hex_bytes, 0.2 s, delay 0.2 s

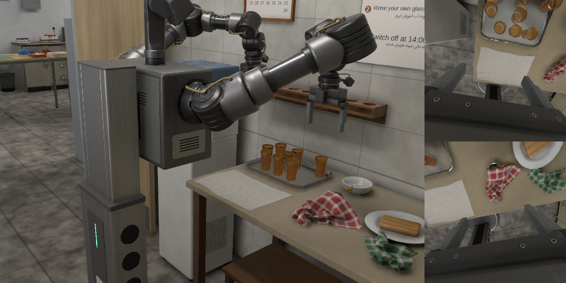R 369 352 1298, 0 100 0, 64 0 -77, 110. L 171 333 1681, 3 100 1, 59 -1 -81, 110. Base. Camera 689, 1 31 95, 100 -2 0

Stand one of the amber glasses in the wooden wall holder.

80080080080080080000081F8038BE7A98C5946153800800800
